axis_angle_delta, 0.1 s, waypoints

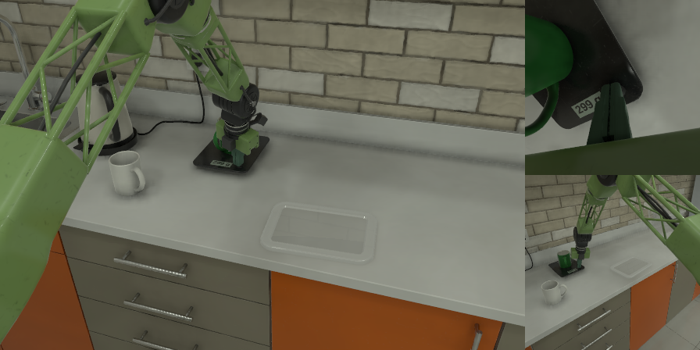R 1031 -12 19, 24 11 -97, -32 -93 -18, 0. Base. Camera -75 -473 728, 80 28 -53, 32 -95 -2

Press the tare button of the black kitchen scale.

position: -0.1 0.0 0.9; rotation: -0.20 0.98 -0.02 0.8
base: 0.0 0.0 0.0
